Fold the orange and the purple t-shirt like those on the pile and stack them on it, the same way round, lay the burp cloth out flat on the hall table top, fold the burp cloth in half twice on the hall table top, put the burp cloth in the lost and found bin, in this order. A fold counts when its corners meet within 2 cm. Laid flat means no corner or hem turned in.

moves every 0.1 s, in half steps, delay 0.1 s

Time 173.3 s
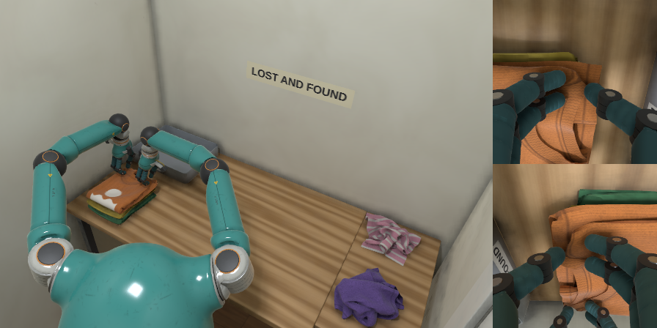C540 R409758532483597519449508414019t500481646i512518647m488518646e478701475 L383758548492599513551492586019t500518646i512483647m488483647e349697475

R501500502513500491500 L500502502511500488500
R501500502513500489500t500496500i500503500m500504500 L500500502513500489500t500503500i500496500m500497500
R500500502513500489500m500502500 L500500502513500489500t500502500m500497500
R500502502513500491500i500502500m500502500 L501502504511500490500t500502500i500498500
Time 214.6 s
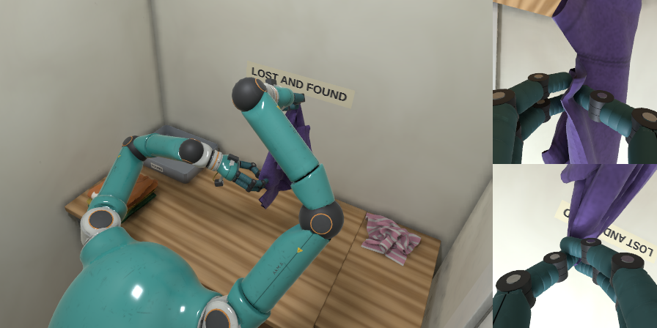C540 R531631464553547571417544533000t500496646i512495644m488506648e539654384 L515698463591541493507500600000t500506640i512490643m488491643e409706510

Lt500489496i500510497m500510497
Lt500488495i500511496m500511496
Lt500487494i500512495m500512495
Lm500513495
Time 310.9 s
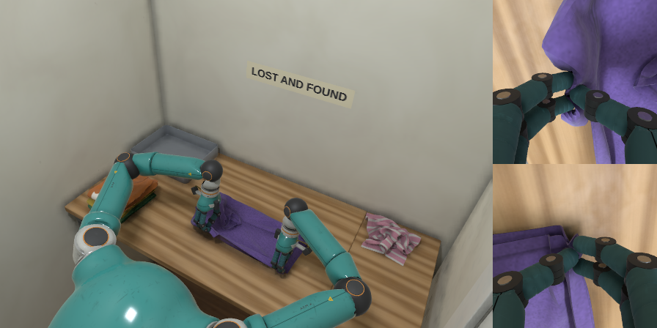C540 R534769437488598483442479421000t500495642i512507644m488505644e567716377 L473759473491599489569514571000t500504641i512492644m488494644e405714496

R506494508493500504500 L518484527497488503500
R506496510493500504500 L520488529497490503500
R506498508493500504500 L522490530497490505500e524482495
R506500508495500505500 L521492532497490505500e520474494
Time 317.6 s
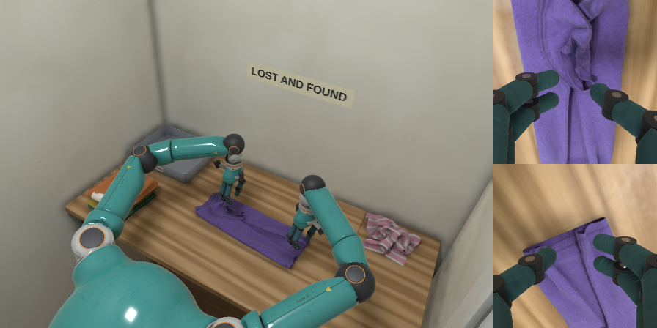C540 R550749448501600500417500445034t500474646i512525647m488525647e565699375 L492752499500600500561500579028t500523645i512478646m488478646e416705493

L486546499498480500500t500498500i500503500m500503500
L492546500500482502500t500494498i500505499m500505499
L496544499500488500500t500503502i500498501m500498501
L499542498500492500500m500499501e493512502
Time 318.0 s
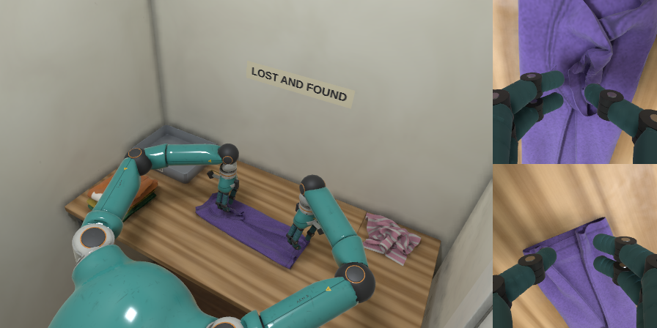C540 R550749448501600500417500445034t500474646i512525647m488525647e565699375 L489762499500600500549500587017t500516644i512483645m488483645e414709495

L500532498500494500500i500498501
R500498500 L500520498500494500500
L500512500
hold
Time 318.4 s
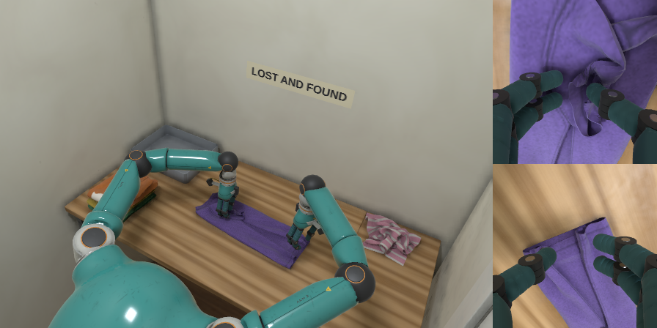C540 R550749448501600500417500445034t500474646i512525647m488525647e565699375 L489768499500600500544500590022t500520646i512481646m488481647e413710495

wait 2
Lt500498500i500501500m500502500
Lt500495498i500503499m500504499
Lt500487495i500509497m500510497
Lt500482492i500514495m500514495
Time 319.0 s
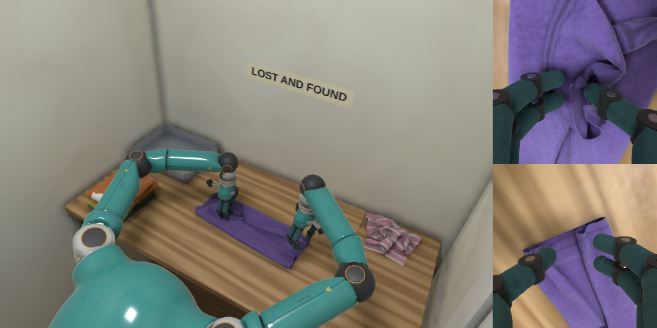C540 R550749448501600500417500445034t500474646i512525647m488525647e565699375 L489768499500600500544500590016t500516645i512483646m488483646e413711495

Li500512496
Lt500486493i500513495m500512495
Lt500490496i500510497
Lt500487494i500513495m500511495
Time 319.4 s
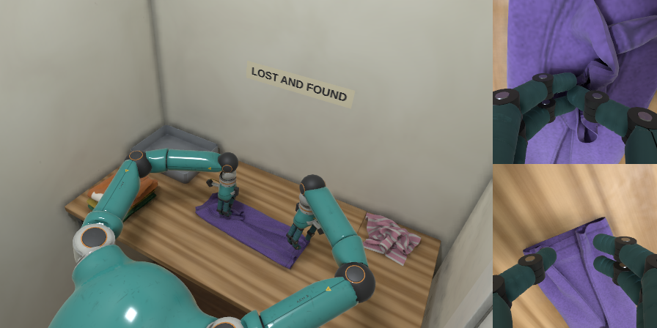C540 R550749448501600500417500445034t500474646i512525647m488525647e565699375 L489768499500600500544500590000t500501638i512494643m488496642e413711495

Lt500487493i500513494m500512495
Lt500486492i500515493m500514494
Lt500485491i500516492m500514493
Lm500514493
Lt500485491i500517492m500515493
hold
Lt500484490i500517491
Li500518491m500515492
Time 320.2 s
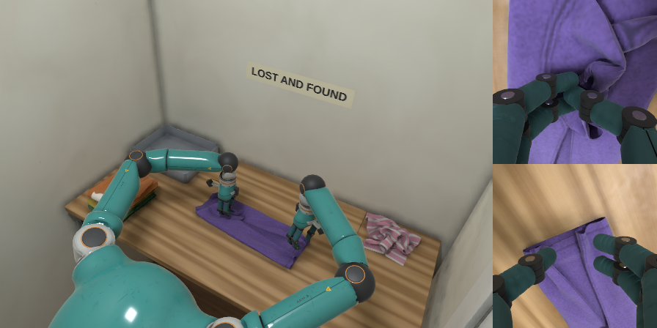C540 R550749448501600500417500445034t500474646i512525647m488525647e565699375 L489768499500600500544500590000t500498640i512496645m488498644e413711495

Lt500483489i500518490
Lm500516492
hold
Li500518490
Lt500483489m500516491
L502500500m500516491
L505498503498502501500
L508494508i500519490
L510490511498502501500
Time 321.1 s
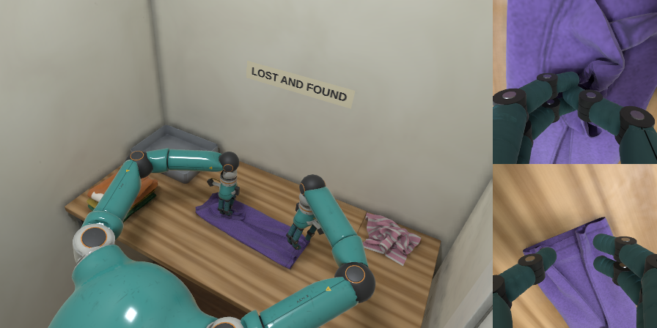C540 R550749448501600500417500445034t500474646i512525647m488525647e565699375 L490768500499600499545501589000t500498640i512496645m488498643e415711495

L513490515495504503500
L516494520495506505500t500484489m500517491
L515496522497504503500i500508495
L516498520498504501500
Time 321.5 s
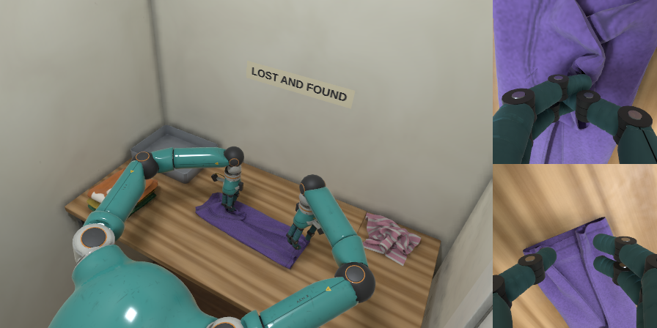C540 R550749448501600500417500445034t500474646i512525647m488525647e565699375 L493766503497600495548506588000t500496639i512506640m488498643e421711493

L515500522498504501500
L517502523498504500500
L519502523500504500500t500484490
L518504521500504500500
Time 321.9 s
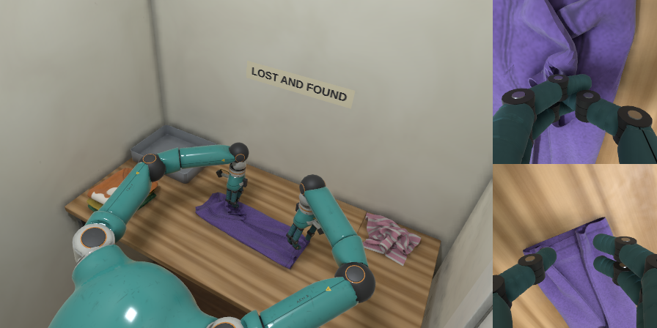C540 R550749448501600500417500445034t500474646i512525647m488525647e565699375 L497766508496600494551507586000t500496639i512506640m488498644e427712491

L494500492500498500500t500484489m500518490
L485498484i500509495
Lm500519490
hold
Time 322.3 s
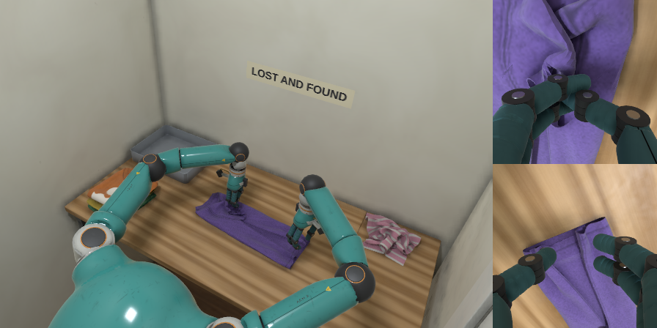C540 R550749448501600500417500445034t500474646i512525647m488525647e565699375 L496766507496600494550507586000t500495639i512505641m488498644e425711492

Li500510494
R499500498500502500500 L500496498500502500500t500486490i500508495m500517491
R496500493500506500500 L502486499502506499500t500496497i500499500m500508496
R493500486502510499500 L505472497503512497500t500512504i500487505m500494501
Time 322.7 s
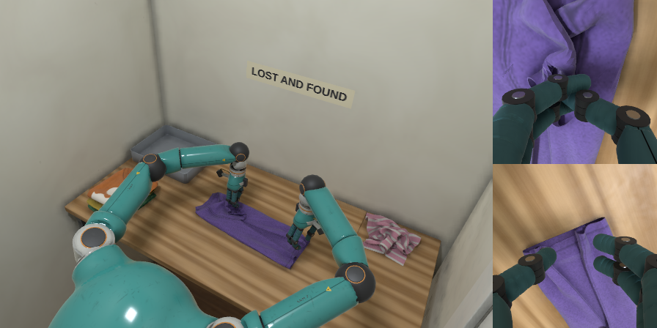C540 R549749447501600500416500446034t500474646i512525647m488525647e565699375 L496765507496600494552507585000t500496640i512505641m488498644e425711492

R490502481502514499500 L506460493505518497500t500520506i500481506m500488503
R487504478502520499500 L509456488505522495500t500518505m500490502
R485504478504522499500 L512460484505526495500t500521506i500478506m500487502
R485504478505524497500m500499500 L517470479505530495500t500516505i500482505m500494500
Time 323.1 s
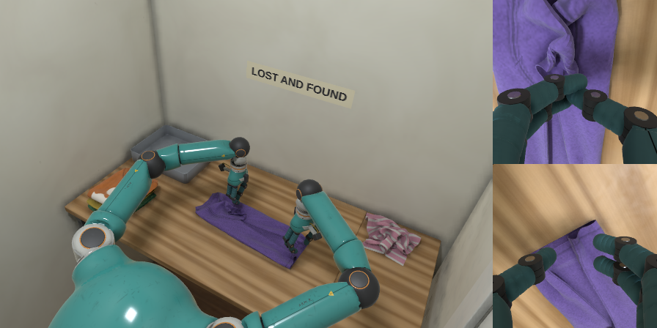C540 R547749443502600502409503459034t500474646i512525647m488525647e566698370 L498756505499600498565502576000t500503640i512501641m488487646e425707491

R483504477504522499500 L523476475503532497500t500518505i500479505m500493500
R483502477504522499500 L527480474499532496500
R484502480502522500500 L532484471499532496500t500505500i500494500m500496500
R486502482502522500500 L535486465499532498500t500504500i500495500m500496500
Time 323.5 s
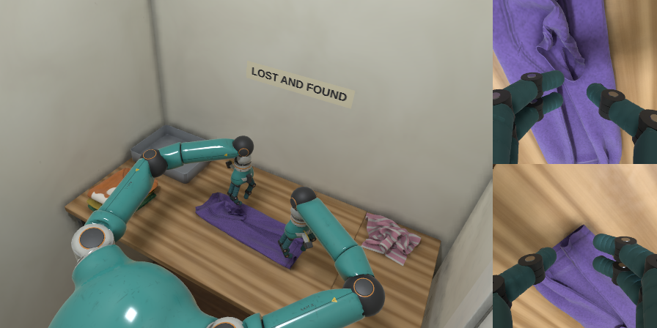C540 R543750438504600505404505473033t500474646i512525647m488524647e567698366 L503752500502600499580499560022t500520645i512481646m488481646e427705490

R486504482504520499500 L536486461499530498500
R486504482504520499500 L539488458499530496500t500503500i500497500m500497500
R486502482502522500500e502492484 L539490458499532496500
R483502484502522500500t500501500i500499500e498488491 L538492460499532498500t500503500i500498500m500497500
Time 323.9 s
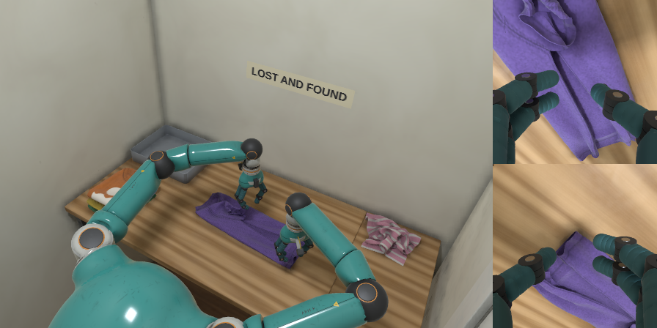C540 R540751434505600507401506491033t500474646i512525647m488524647e568697362 L512749490504600498593497537030t500524645i512477646m488477646e436704486

R485504486504520499500 L540494460499530498500t500502500m500498500
R487504487504520499500 L542496461499530496500t500501500m500499500
R487506487502522499500 L541500458501532494500
R486504488500522498500m500499500 L539504458501532494500t500499500
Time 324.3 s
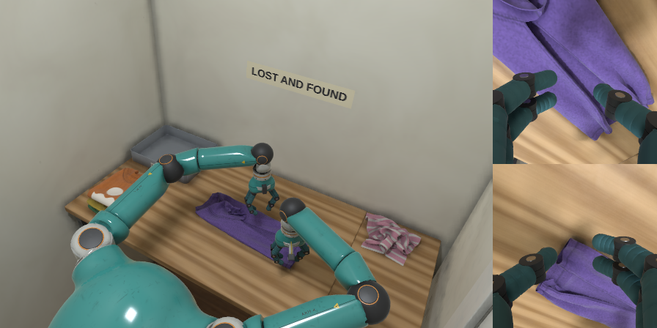C540 R537752431508599508401507508032t500475646i512524647m488524647e568696360 L521748481506600496599495514034t500526645i512476646m488475646e443704481

R484504490501522496500 L541506458501532494500
R484506490503522497500 L543508459501530494500i500501500m500501500
R484508490503522497500 L541508456501530494500t500495499i500504499m500504499
R483508492502522499500t500501500 L540508454501532494500t500499500i500501500m500501500
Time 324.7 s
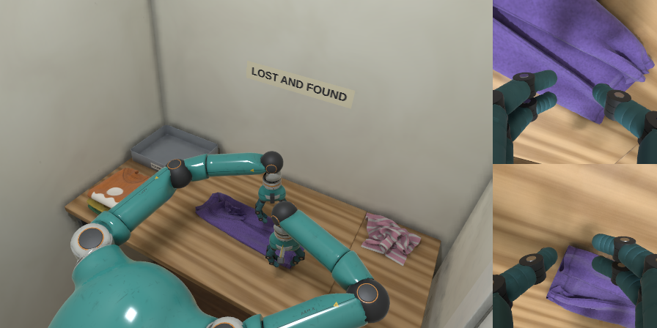C540 R533753429512599508404510525032t500475646i512524647m488523647e568695361 L530750471509599495599491490031t500524645i512477646m488476646e451705476

R483508496500522498500 L542510455501532494500
R484506496500520498500 L541512456501530494500
R488506497503518497500 L538512462501526496500
R490506500503516497500 L532510469501520496500
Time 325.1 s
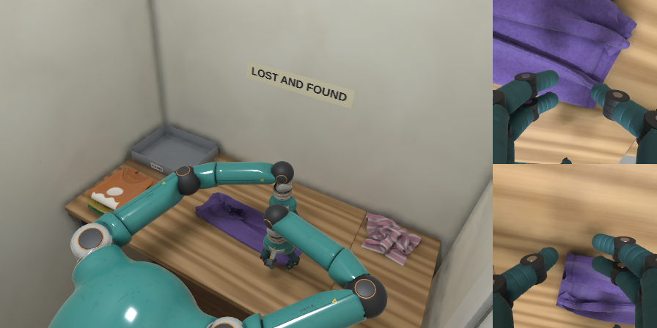C540 R530754428515599508409511539031t500476646i512524647m488523647e567695364 L538752461511599494594487468030t500524645i512477646m488477646e458707469

R492504498500510498500 L522508477503516497500
R494502499500506500500 L513504487502510499500
hold
hold
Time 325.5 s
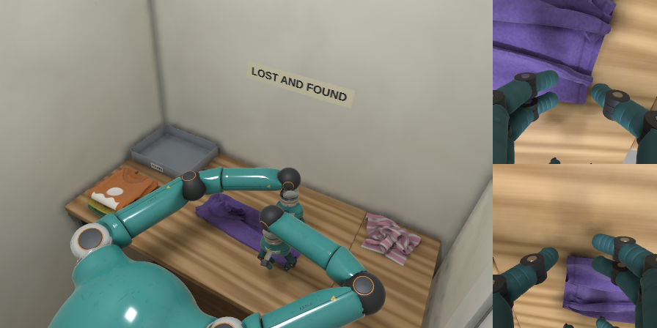C540 R529755428516598507411511545031t500476646i512524647m488523647e567695365 L542753458512599494591487460030t500524645i512477646m488477646e461707465

hold
B502502499
B507507494
L500502502 B514514487
L499502504498500500500 B522521480
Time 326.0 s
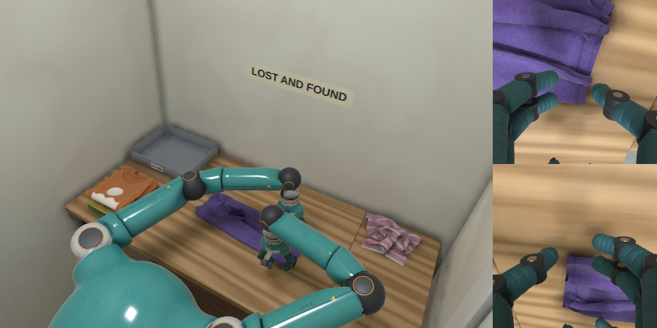C540 R529755429516598507412511546031t500476646i512524647m488523647e566695367 L543753459512599494590487459030t500524645i512477646m488477646e462707469

B528527476
B532530473
B532530472
B529527474
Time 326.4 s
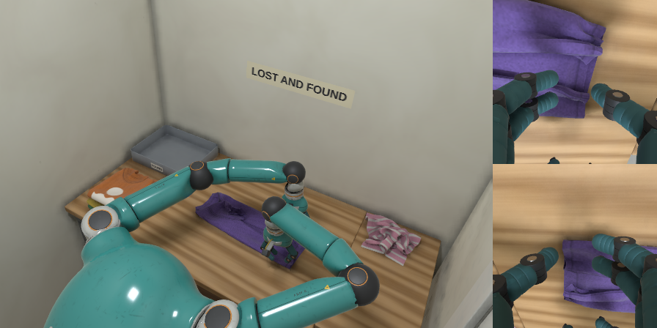C540 R532755439517598506415511552031t500476646i512524647m488523647e564695374 L548753468511599492587486453030t500524645i512477646m488477646e469707484

L500500498 B525524477
L500500498 B519518483
B511510491
hold
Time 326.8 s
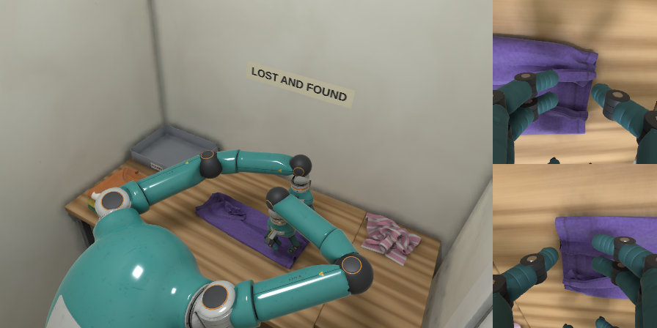C540 R535755447517598504419511557031t500476646i512524647m488523647e563695379 L553754475511599491584486447030t500524645i512477646m488477646e474707494

hold
hold
hold
hold
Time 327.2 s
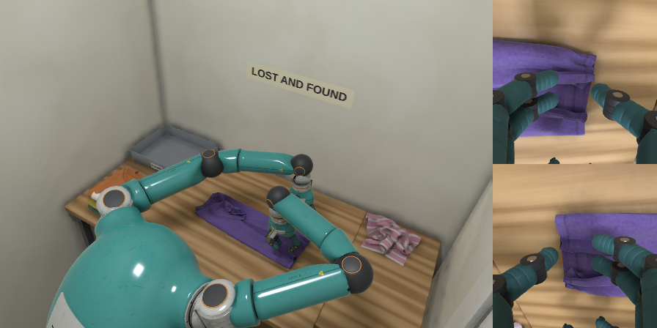C540 R535755446517598505419511557031t500476646i512524647m488523647e563695379 L553753474511599492584486447030t500524645i512477646m488477646e474707494

hold
hold
R500504498502500500500i500499500 L503506497502500500500i500501500m500501500
R503510497504500501500 L505512495504502501500t500497500i500502500m500502500
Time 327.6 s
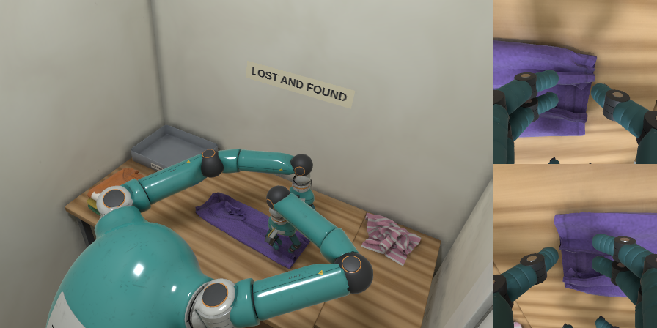C540 R535755446517598505419511557031t500476646i512524647m488523647e564695378 L553753474511599492584486447030t500524645i512477646m488477646e474707494

R507516496506502501500t500505499i500496499m500496499 L511518490508504502500t500498500
R507522496508502502500t500503500i500496500m500496500 L513524489512504503500t500494498i500504499m500504499
R508528494511502505500t500506499i500495499m500495499 L513530489514504503500t500498500i500502500m500503500
R508532494513502505500t500513496i500489497m500490497 L513532489514504501500t500494499i500504499m500504499
